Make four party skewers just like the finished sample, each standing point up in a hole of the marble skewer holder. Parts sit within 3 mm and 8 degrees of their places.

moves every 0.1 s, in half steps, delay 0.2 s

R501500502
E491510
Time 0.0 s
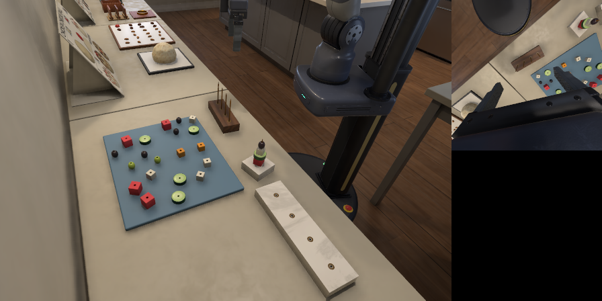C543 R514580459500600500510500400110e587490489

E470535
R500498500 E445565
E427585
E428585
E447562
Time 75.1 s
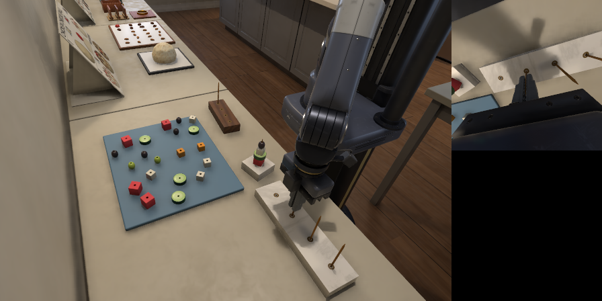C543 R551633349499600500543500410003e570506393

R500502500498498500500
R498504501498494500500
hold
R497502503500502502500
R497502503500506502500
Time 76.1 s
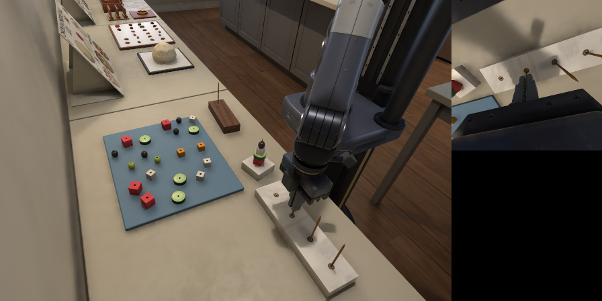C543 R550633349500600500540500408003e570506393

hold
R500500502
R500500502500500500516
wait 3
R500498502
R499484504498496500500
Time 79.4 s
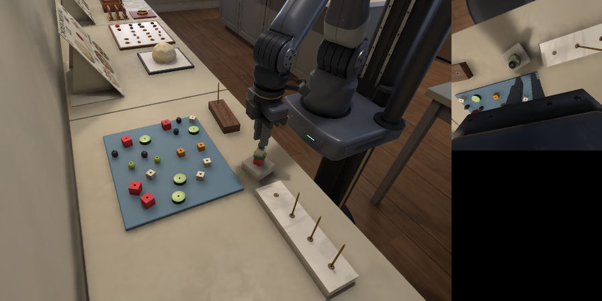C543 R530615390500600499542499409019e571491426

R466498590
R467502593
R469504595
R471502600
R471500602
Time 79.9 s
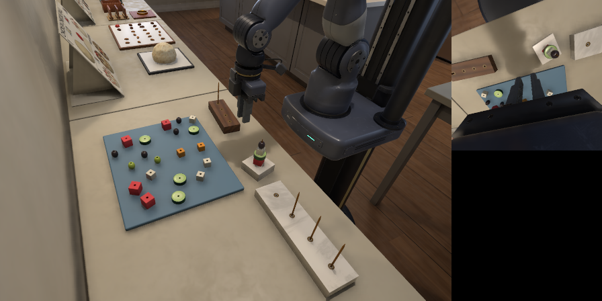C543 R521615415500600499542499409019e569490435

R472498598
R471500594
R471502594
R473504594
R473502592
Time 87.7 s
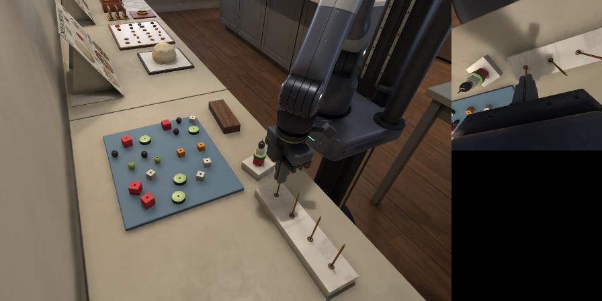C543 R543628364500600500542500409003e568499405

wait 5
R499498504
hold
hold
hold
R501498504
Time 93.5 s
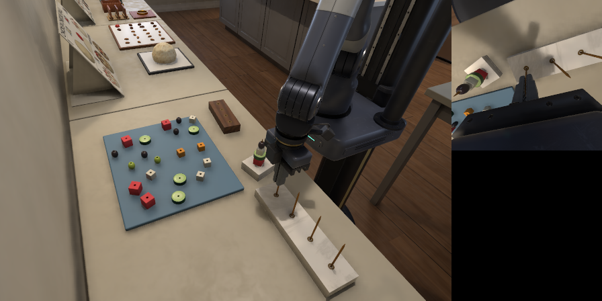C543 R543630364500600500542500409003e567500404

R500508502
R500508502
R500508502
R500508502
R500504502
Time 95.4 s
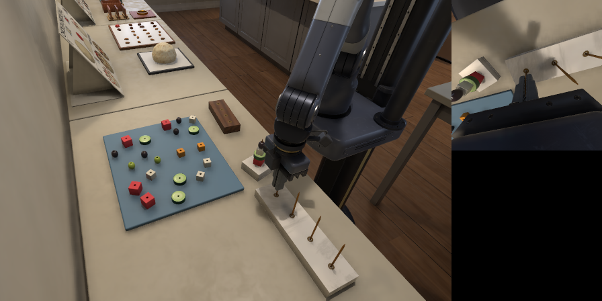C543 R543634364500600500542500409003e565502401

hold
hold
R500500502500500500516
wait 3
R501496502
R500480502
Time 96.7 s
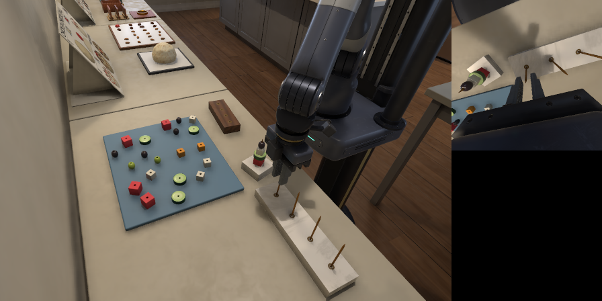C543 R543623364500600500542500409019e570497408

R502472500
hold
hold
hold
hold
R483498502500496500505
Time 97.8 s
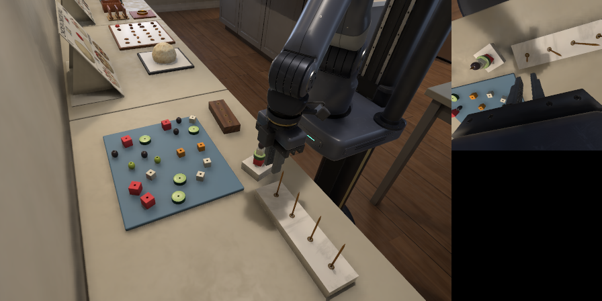C543 R531616363500600500549500413026e568497411

R418506497500486500500
R415510496500486502503
R411514495500486502500
R409514494500486502504
R406516496500486500500
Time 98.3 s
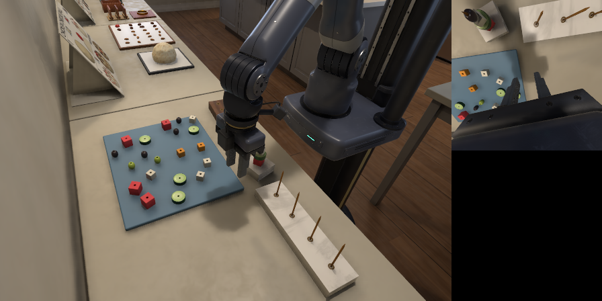C543 R511619362500600500558500419033e555504407

R404516495500484500504
R402516495500484502500
R404516495500484502500
R411514495500486502500
R415512494500488502500
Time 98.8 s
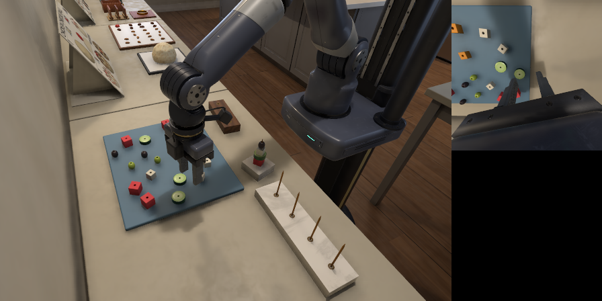C543 R482624360501600500571500429041e539517403

R421514495500492502500
R429520495500496500504
R447532499
R467540500498500501497
R485540501
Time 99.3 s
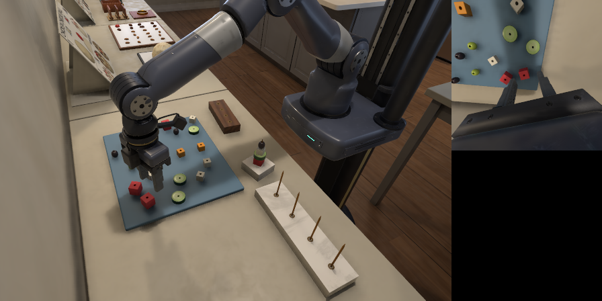C543 R464629359501600501574500433045e526532400

R496534501500500502500
R500520500
hold
hold
hold
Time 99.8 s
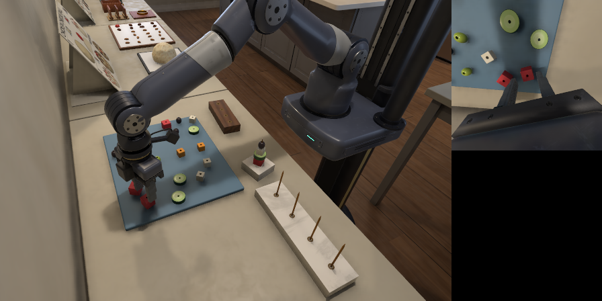C543 R461637358500600500574500433042e524537399

hold
R502506500
R502516499500502500500
R502522499
R502524500500502500500
R501522502
R501518502
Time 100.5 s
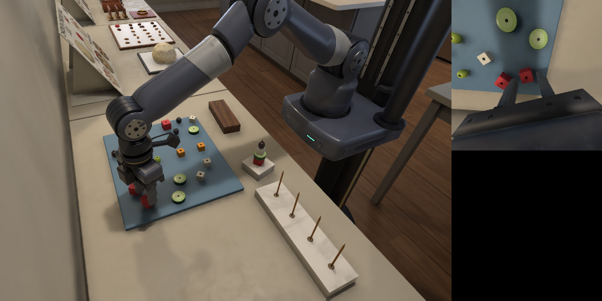C543 R462641358500600500574500432042e523540398

R501510502
hold
hold
R502498500500500500497
hold
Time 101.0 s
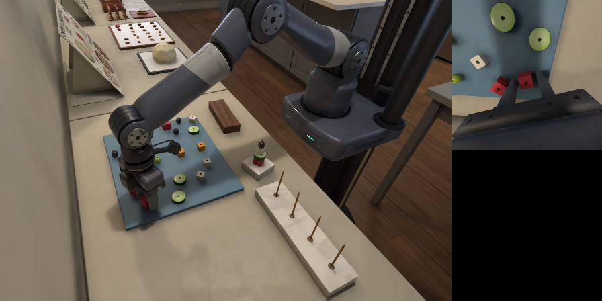C543 R462644358500600500573500432042e522542398

hold
R501498502500500500497
hold
R500498502500500500497
hold
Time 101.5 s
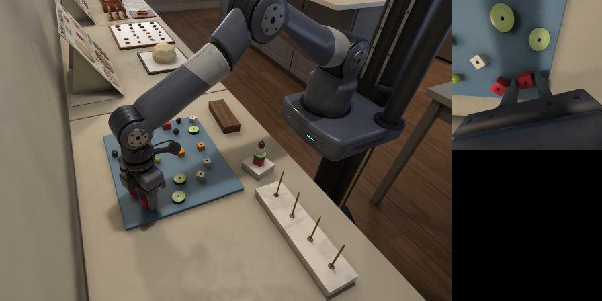C543 R462644358500600500573500432036e522542398

R501500502498500500497
hold
R501498502500500500497
hold
R502498500500500500497
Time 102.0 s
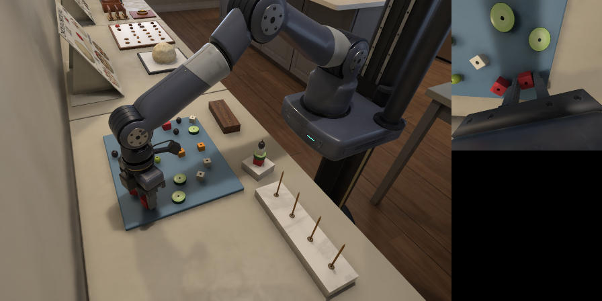C543 R462644358500600500573500432027e522542398

hold
R500498502500500500497
hold
hold
hold
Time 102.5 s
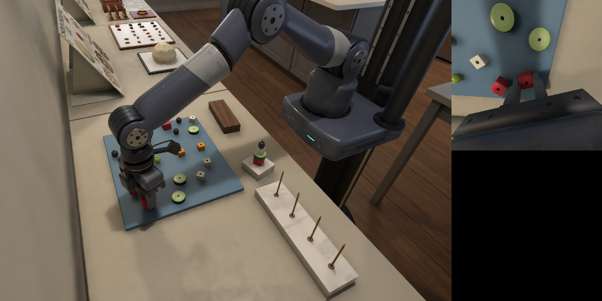C543 R462644358500600500573500432026e522542398

R501484502
R501468502
R502456500
R507454498
R525458492
R543462486
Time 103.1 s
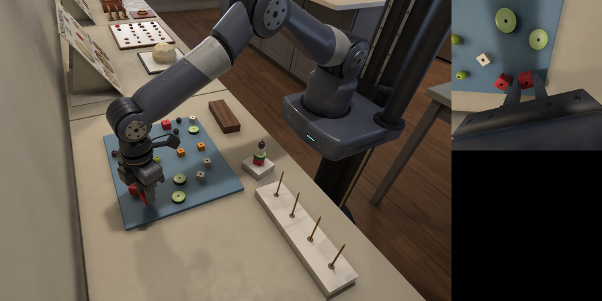C543 R462637358500600500573500432026e524537399

R556470481500498500500
R565478479
R572482476500498500500
R576482477500496500500
R580480474500496500500
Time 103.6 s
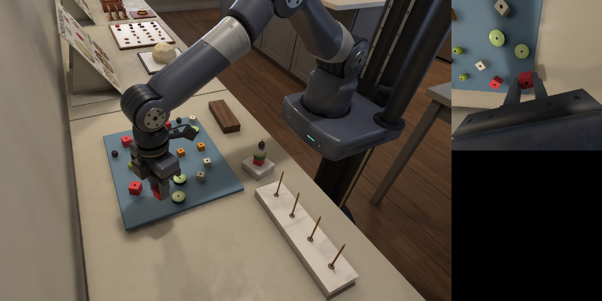C543 R475630353500600500574500433026e534526397

R583478471
R584478469500496498500
R586478469
R588478468498496500500
R588478468498496500500
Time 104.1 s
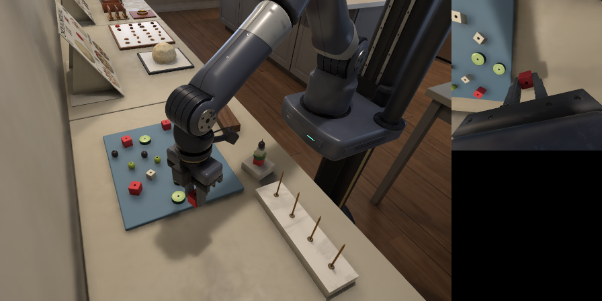C543 R500624343500600501576500436026e547516394

R589476466500496500500
R588476468
R586478469500496498500
R583480471
R581480470498498500500
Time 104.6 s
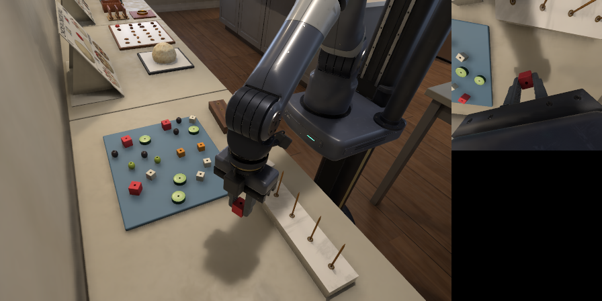C543 R522619335500600500578501438026e560510392

R581482470498496500500
R575482471
R573482472500498500500
R570482476
R567484477
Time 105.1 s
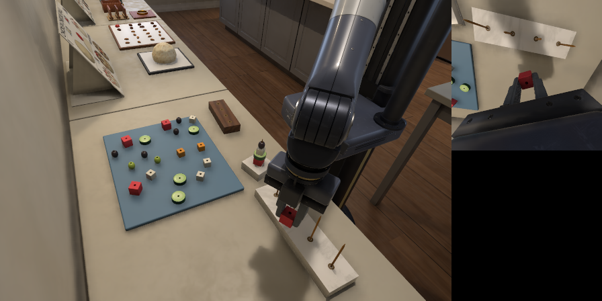C543 R544614326500600500580500440026e571507390

R565488479
R560494482
R551502486
R542512488
R525522492
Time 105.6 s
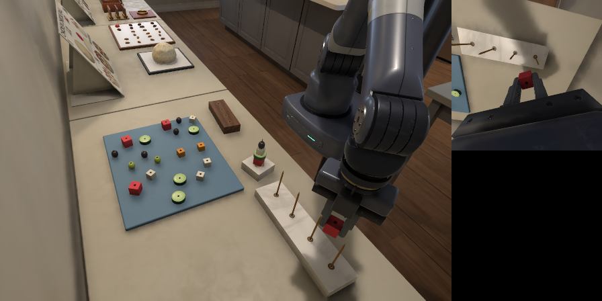C543 R561611319499600500580500441026e579507388

R509526496
R502516500
R501504502
hold
hold
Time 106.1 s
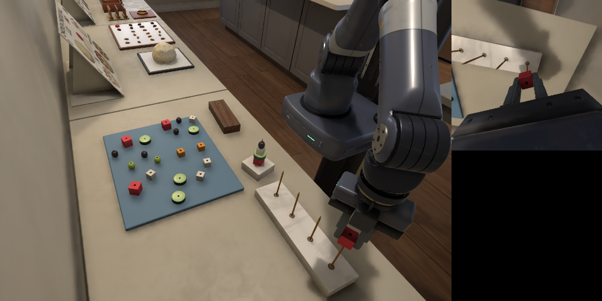C543 R566616317500600500580500441026e580509386

hold
R501500502
R504502501
hold
R500502502
R500504502
R500504502
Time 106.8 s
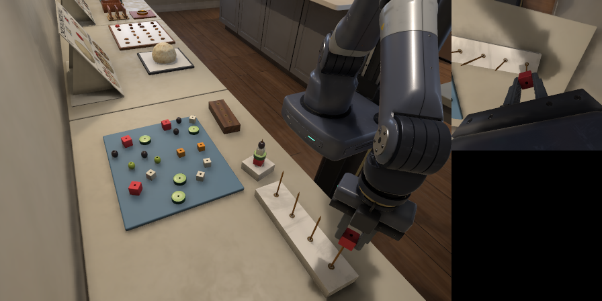C543 R566617317500600500580500441026e580509385

R500504500
R500506502
R500506502
R500506502
R500506502
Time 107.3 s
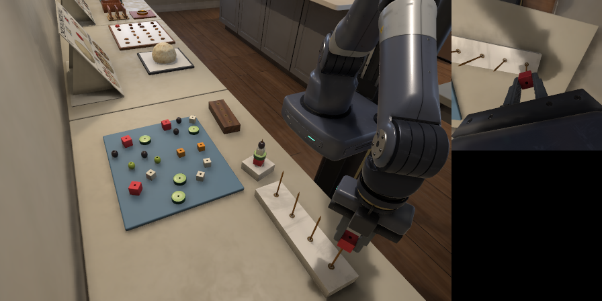C543 R566619317500600500580500441026e580510384

R501508502
R501510504
R500510502
R500510502
R501510502
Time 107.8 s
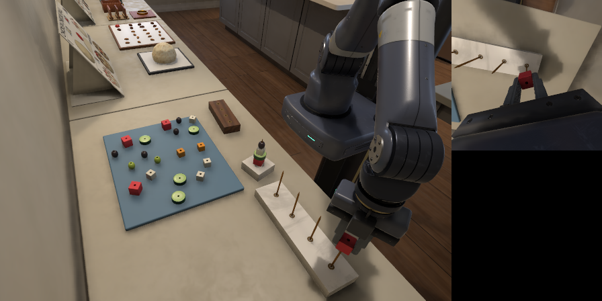C543 R566621317500600500580500441026e580511383

R501510504
R501510502
R501510502
R501508502
R500508502
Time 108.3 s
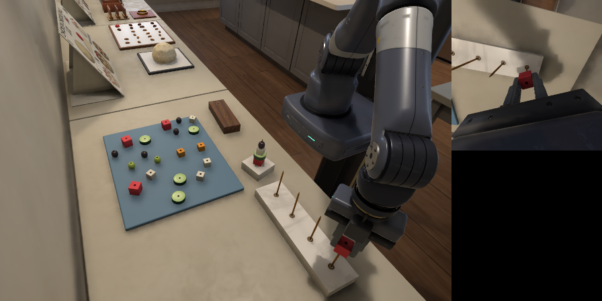C543 R567624318500600500580500440026e579513382

R500510502
R500510502
R500510502
R500510502
R500510502
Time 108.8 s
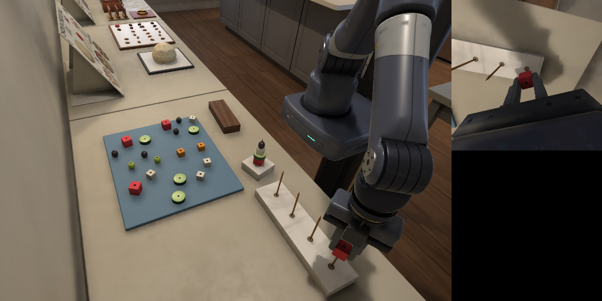C543 R567627317500600500580500441026e579514380

R500508502
R500508502
R500510502
R500510502
R501510502
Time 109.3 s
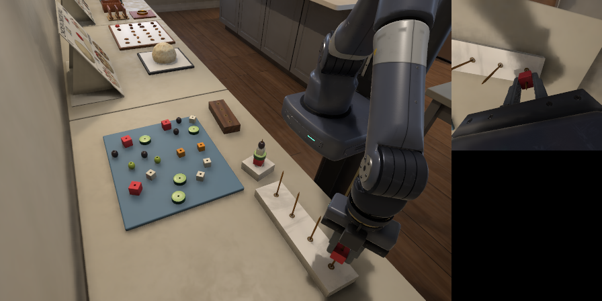C543 R566630317500600500580500441026e579515379

R501510502
R500510502
R500508502
R500508502
R501510504
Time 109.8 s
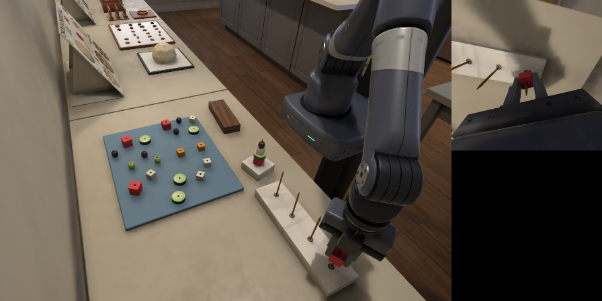C543 R566634317500600500580500441026e579517378

R499510504
R500510502
R500510500
R500510500
R500506502
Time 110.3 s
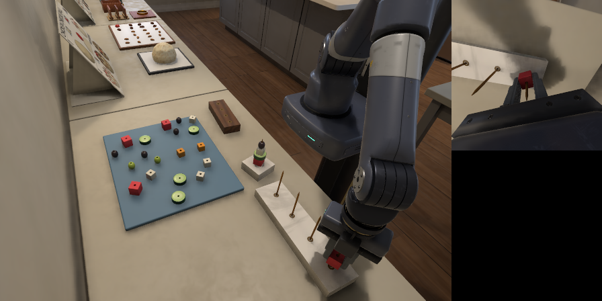C543 R566637318500600500580500441026e578519376

R500502502
R500502502
R500502502
R500502502
hold
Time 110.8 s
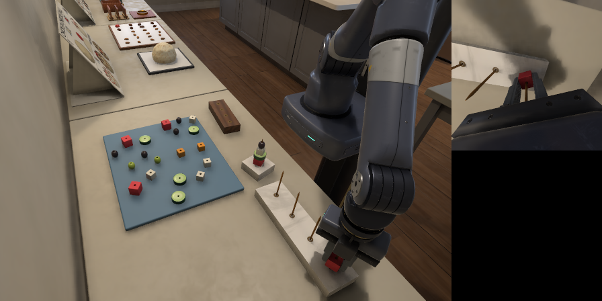C543 R566639317500600500580500441026e578519376

R500502502
R501502502
R501502502
R500502502
R500502502
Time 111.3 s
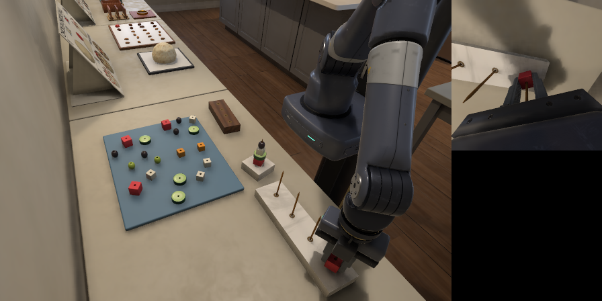C543 R566639318500600500580500440026e578520375

R500502500
R502502500
R501502502
R500502502
hold
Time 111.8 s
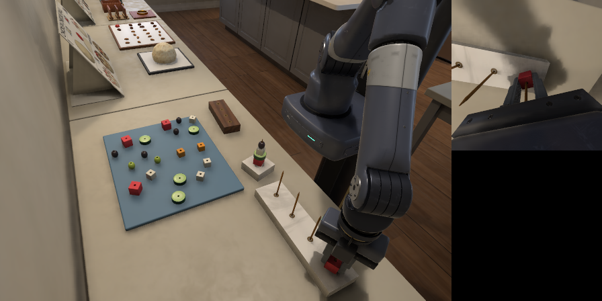C543 R566640317500600500580500441026e578520375

R500498502
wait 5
R500498502500500500515
R500498502500500500512
hold
hold
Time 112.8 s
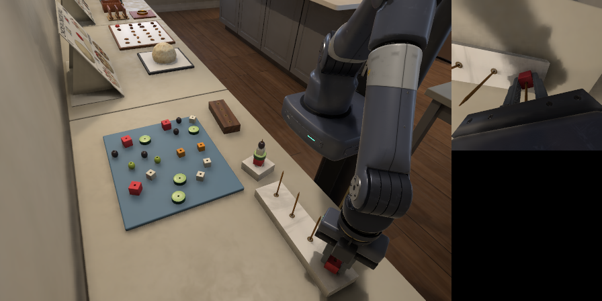C543 R566640317500600500580500441038e578520375

R501490502
R501474502
R501456502
R501442502
R501434502
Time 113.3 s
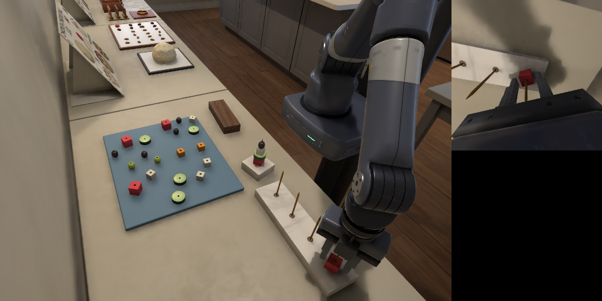C543 R567635317500600500580500440038e579518377

R500434500
R500440500
R500452502
R500468502
R500486502
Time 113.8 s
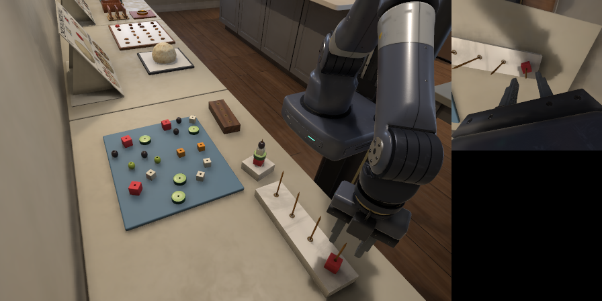C543 R567619317500600500580500441038e580510384

hold
hold
hold
R487498509500500500504
R473498516
R462498522
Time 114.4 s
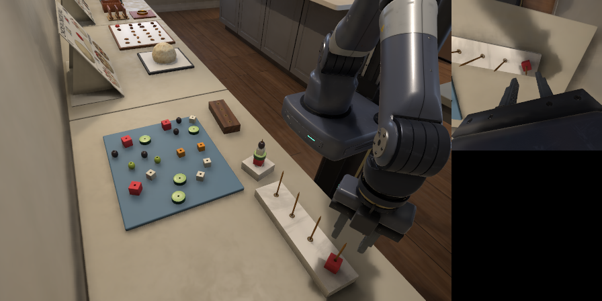C543 R566617318500600500580500441041e580509385

R455498524
R446498528
R441500531
R436504534500500500505
R431508537
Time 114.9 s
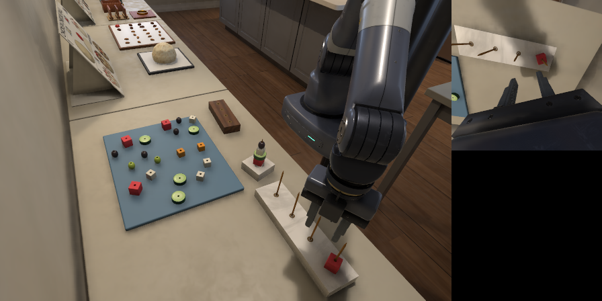C543 R552617324500600500580500440042e574508389

R429510538
R426512542500500500507
R423512545
R419512544500500500510
R417514546
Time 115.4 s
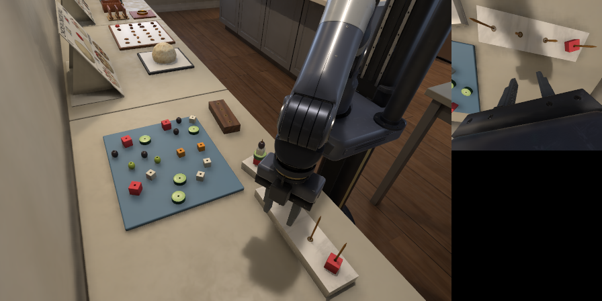C543 R530621336501600500580499441051e564508392

R419516546
R417514544500500502500
R418512542
R419512544
R419514546500500500505
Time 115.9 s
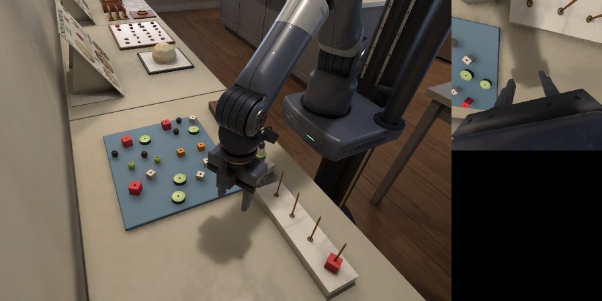C543 R510625347500600500580499441052e551512396

R423512545
R428510542500500502497
R429512538
R431518537
R447532530
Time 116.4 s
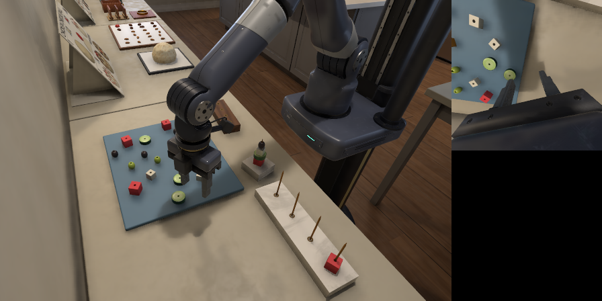C543 R488629358500600500581499441054e539518401

R466546521
R483552510
R495550505
R502542500
R502532500
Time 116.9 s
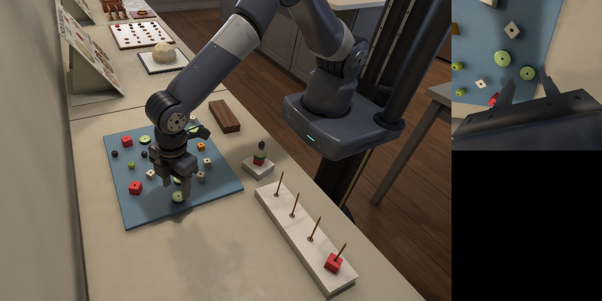C543 R479641363500600500581500441054e531526400

R502518500
R502504500
hold
hold
hold
R504502501
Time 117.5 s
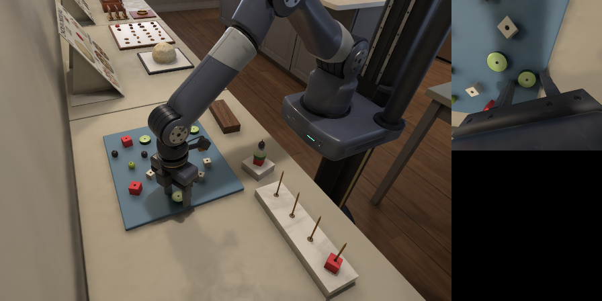C543 R480646363500600500580500441054e530529399

R504506501
R504506501
hold
R502502500500500500497
hold
R502502500500500500497
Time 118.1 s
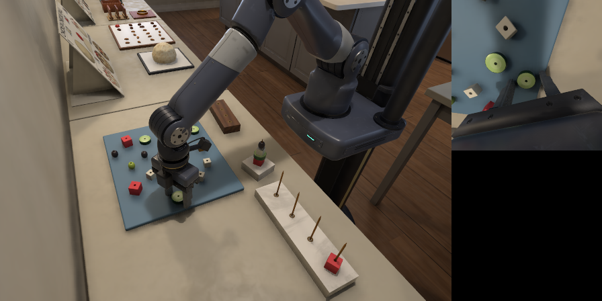C543 R480647362500600500580500441053e530529398

hold
R501502502500500500497
hold
R501502502500500500497
hold
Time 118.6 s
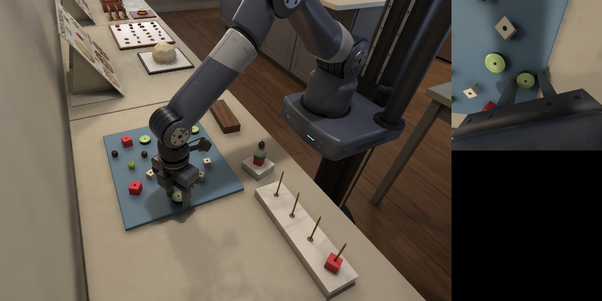C543 R480647362500600500581500441045e530529398

R501502502500500500497
hold
R501502502500500500497
hold
R500502502500500500497
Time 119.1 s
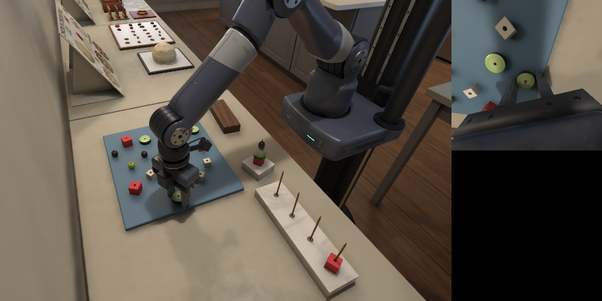C543 R480647362500600500581500441037e530529398

hold
R500502502500500500497
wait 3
R500486502
R500470502
R502454500
